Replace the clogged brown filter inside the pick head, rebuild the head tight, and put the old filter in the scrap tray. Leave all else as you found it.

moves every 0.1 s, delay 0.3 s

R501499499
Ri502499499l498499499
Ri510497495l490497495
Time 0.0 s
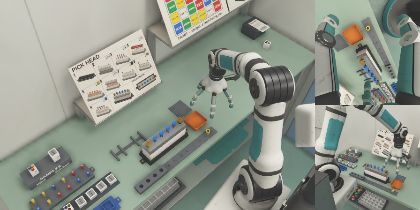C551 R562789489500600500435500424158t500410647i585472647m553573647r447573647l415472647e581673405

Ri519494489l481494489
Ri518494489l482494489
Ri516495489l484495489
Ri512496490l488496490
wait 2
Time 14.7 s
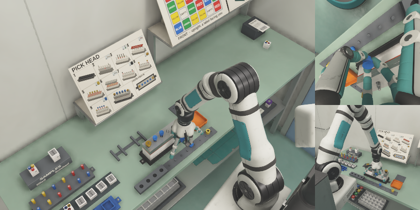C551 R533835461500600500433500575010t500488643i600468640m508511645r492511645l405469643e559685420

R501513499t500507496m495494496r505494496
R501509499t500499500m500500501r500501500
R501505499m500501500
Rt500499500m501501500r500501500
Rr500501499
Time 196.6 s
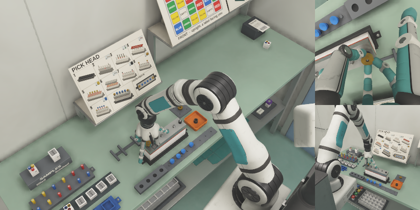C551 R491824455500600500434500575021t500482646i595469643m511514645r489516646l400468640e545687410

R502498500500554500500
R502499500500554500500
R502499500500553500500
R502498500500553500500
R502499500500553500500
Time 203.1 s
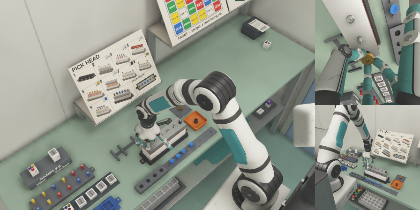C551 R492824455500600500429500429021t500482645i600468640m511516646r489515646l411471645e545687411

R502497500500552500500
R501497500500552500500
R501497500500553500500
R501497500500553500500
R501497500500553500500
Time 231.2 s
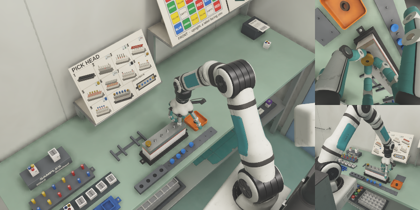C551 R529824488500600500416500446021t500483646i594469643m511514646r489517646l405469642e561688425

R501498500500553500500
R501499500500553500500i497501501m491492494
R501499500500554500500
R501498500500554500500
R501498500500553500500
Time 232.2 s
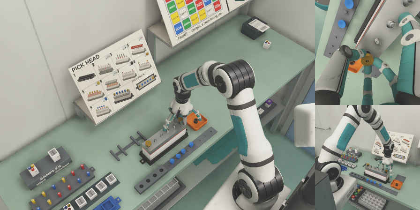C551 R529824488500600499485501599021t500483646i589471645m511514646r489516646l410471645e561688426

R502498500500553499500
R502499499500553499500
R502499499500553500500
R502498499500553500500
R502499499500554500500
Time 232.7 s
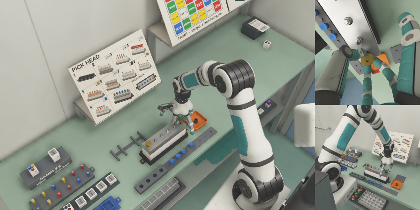C551 R529824489500600500575500566021t500482646i589471645m510514646r488516646l410471645e561688426

R502499499500554500500m493493495r506487493
R501498498500553500500
R501499498500553500500t500509495m496496497r503493496
R501499499500553499500t500501500m500499500r500499500
R501499499500545499500t500499500m500501500r499500500
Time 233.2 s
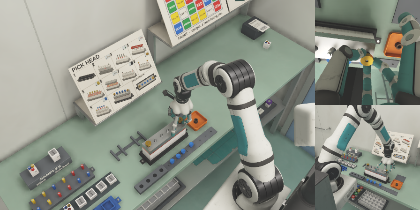C551 R529824489500600500596500472021t500482646i589471645m510514646r488516646l410471645e561688426

R500499499500525500500m500501500r499500500
Rt500499499m500501499r499500499
R501499499m500501499r499501499
Rt500496500m502504500r498504500
Rt500494500i511496494m504505500r497505500l489497494
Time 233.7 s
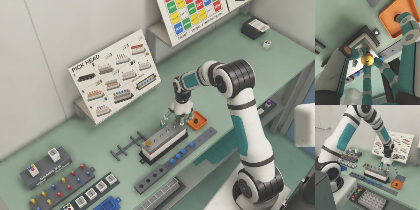C551 R529824488500600500562500422024t500480647i589471645m511516646r487516647l410471645e561688426

R501499499500493500500i513496492m504504501r498503501l487496492
R501499500500474500500i517495490m502502501l483495490
R501499500500456500500i515496490m501501501r500501500l486495490
R501499499500448500500i511497491l490496492
R500499499500446501500l495498495
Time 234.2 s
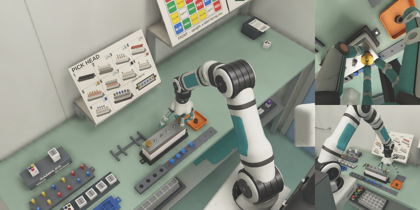C551 R529824488500600500575500433035t500474646i601467638m515520646r484521647l398467638e561688425

R500499499500446501500i503499497
R501500500500447500500
R501500500500447500500
R501499499500447500500
R501499499500447501500i503499497
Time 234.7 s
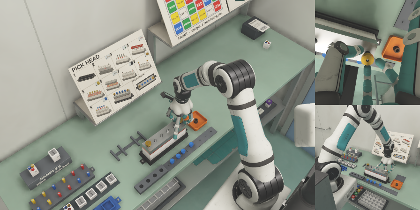C551 R529824488500600500597500526036t500474646i610465632m515521647r484521646l391465633e561688425

R501499499500447501500
R501499500500447500500
R501499500500447500500i503499497
R501499499500447500500
R501499499500447500500
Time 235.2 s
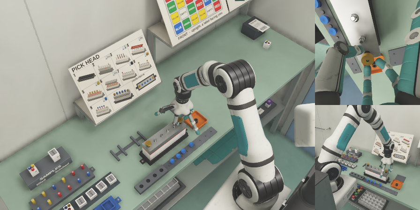C551 R529824488500600500531500595036t500474646i611464631m515521647r484521646l391465633e561688425

R500499499500447500500
R500500500500447500500
R501499500500447500500
R501499499500447501500
R501499499500446501500
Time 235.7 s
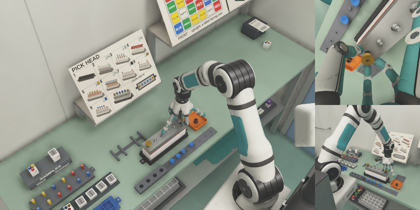C551 R529824488500600500437500578036t500474646i612464630m515521647r484521646l391465633e561688426

R501499500500446500500
R501499500500447500500
R501499499500447500500
R501499499500447500500
R500499499500447500500
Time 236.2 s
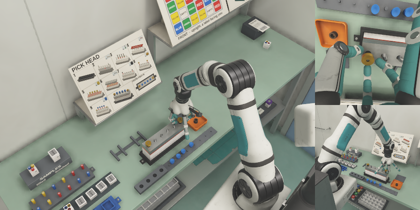C551 R529824489500600499401500489036t500474646i612464630m515521647r484521646l391465633e561688426

R500499499500447501500t500501500i501499499m499498500r501499500l496499496
R501499499500447501500t500505500m497496500r503496500
R502499500501447500500m497496500r505494500
R501499500501447500500t500505500m497496500r503496500
R500499499500448500500t500505500m497496500r503496500
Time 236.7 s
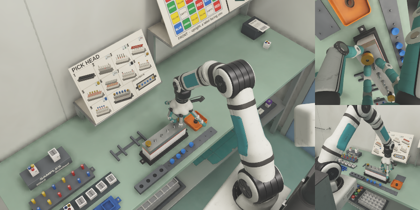C551 R529824488500600499455499411034t500475647i612464630m514520647r485520646l391465633e561688426

R501500499500465500500t500501499m499499499r501499499
R501500499500486501500t500505497i499501501m497496497r503496497l498499498
Rt500510494i496502504m495492494r505493495l501500500
R501499500500500500500t500514492i493502506m493489493r507491494l504501503
Ri494502505m494490494l505502504
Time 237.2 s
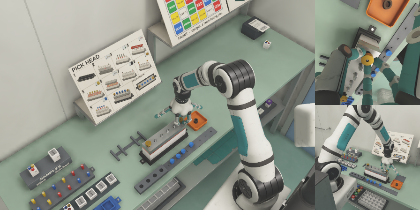C551 R529824488500600500525500403024t500480646i612463630m511516646r488516646l391465633e561688425

R501498500500502500500i494502505m495489494l504501503
R501498499500518500500i494502505r506491495
R501498499500539500500i494502505l501500500
R501498499500550500500r505490495
R501498500500553500500
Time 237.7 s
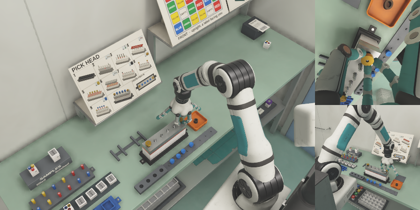C551 R529825488500600500515500401021t500481645i604466637m511515646r490516645l400468640e561688426

R501498500500553500500
R501498500500553500500
R501498500500554500500
R501498500500554499500
R501498499500553499500m493491494r503489494
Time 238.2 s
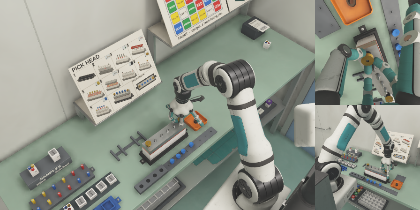C551 R529825488500600500427499432021t500481645i600468640m512515646r490516646l405469643e561688426

R501499499500553500500
R501498500500553500500
R501498500500553500500
R501499500500553500500
R501498499500554500500
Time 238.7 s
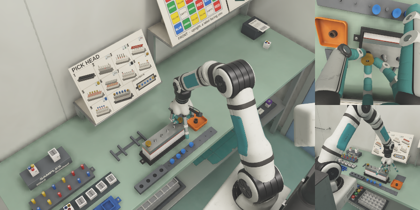C551 R529825488500600500403500525021t500481645i600468640m511515646r490516645l405469643e561688426

R501498499500554500500
R501498500500553500500
R501498500500553500500
R501498500500553500500m494490494r503489495
R501498500500553500500
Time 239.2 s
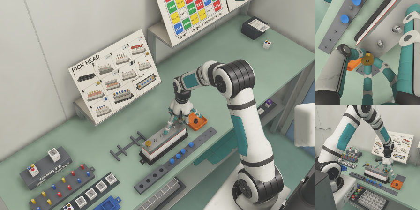C551 R529825488500600500468500595021t500481645i600468640m511515646r490515645l405469643e561688426

R501498499500554500500
R501498499500554500500
R501498499500553500500
R501498499500553500500
R501498499500553500500
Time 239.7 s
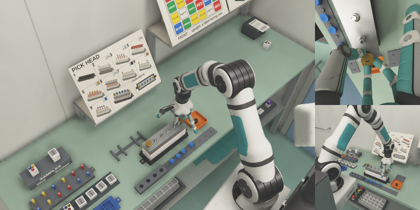C551 R529825488500600499563500578021t500481645i600468640m511515645r489515645l405469643e561688426

R501499499500553500500
R501499499500553500500
R501498499500553499500
R501498500500554499500t500507497m497495498r501495498l498499499
R501499500500554500500t500501500m500501500r501500500l499500500
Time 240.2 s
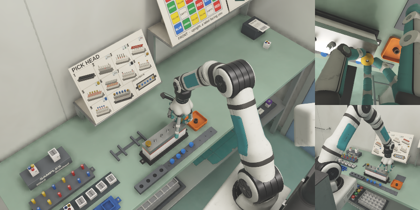C551 R529825488499600499600500490021t500481645i600468640m511515645r489515645l405469643e561688426

R501498499501543500500t500499500r500501500
R501499499500522500500m501501500
R500499499500506500500t500499499r499500499
Rt500499500i501500499m502502500r498500500l498499499
Rt500496500i502499498m503503500r496502500l496498497
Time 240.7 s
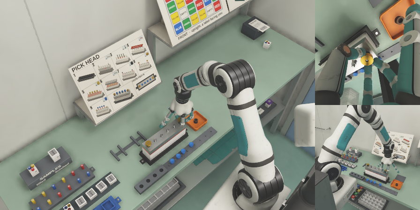C551 R529824488500600500563500422024t500479646i600468640m511516646r489517646l406469644e561688426

Rt500497500r496503500
R501500500500495500500i504499498r498502500l495498497
R501500500500477500500t500499500i507498495m501502500r499502500l490497493
R501499499500458500500t500498501i508497493m501502501l489497492
R501499499500450500500i505498495r499501501l492498494
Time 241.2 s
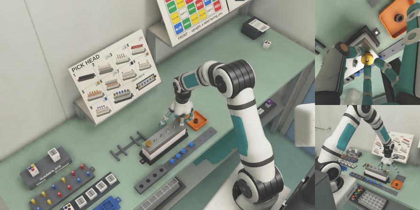C551 R529825488500600500565500424032t500476646i602467638m514519646r485520646l402468641e561688426

R501499499500449501500i504499497l495499495
R501499499500449501500i503499498m500501500l495499496
R501499500500449500500
R501499500500449500500i504499497l494498494
R500499499500449500500i505499496l496498496
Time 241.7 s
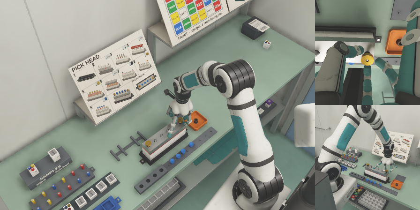C551 R529825488500600500600500501035t500474646i607465634m515520647r485521647l393465634e561688426

R501499499500449500500l496498496
R501499499500448500500i502499498
R501499500500448501500l497499497
R501499500500449501500l499500499
R501499499500449500500
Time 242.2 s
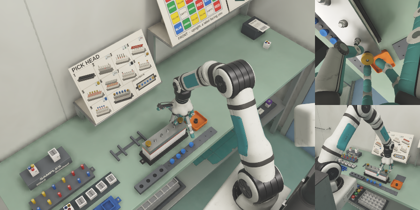C551 R529825488500600500557500582036t500474646i612464630m515521646r484521647l388463630e561688425

R501499499500449500500l499500499
R500500499500449500500
R501500500500449500500
R501499500500449500500
R501499499500449500500
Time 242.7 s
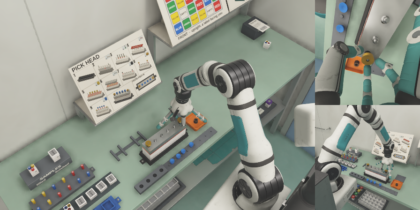C551 R529825488500600500465500594036t500474646i613463629m515521646r484521647l389464631e561688426

R500499499500449500500
R500499499500449500500
R501499500500449500500
R501499500500448501500
R501499499500448501500t500501500m499499500r502498500
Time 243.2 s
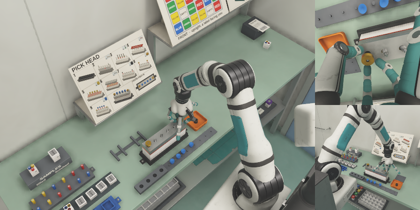C551 R529825488500600500403500525036t500474646i613463629m515521646r484521647l389464631e561688426

R501499499500449500500t500505500m497496500r504496500
R501499499500449500500
R501499499500449500500t500505500m497496500r503495500
R501499500501450500500t500505500m497496500r503496500
R500499500501466501500t500502499m499498499r501497499
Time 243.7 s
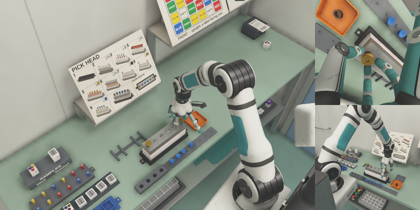C551 R529825488500600499424500435029t500478646i613463629m513518647r487518647l389464631e561688426

R501499499500486501500t500508495i498501502m496493496r505493495l501500500
Rt500514491i495502504m492488492r509488491l503501503
Rt500517490i493502506m491487491r511487490l506502505
R501499500500502500500i494502505l506502505
R501498499500518500500i494502505l506502504
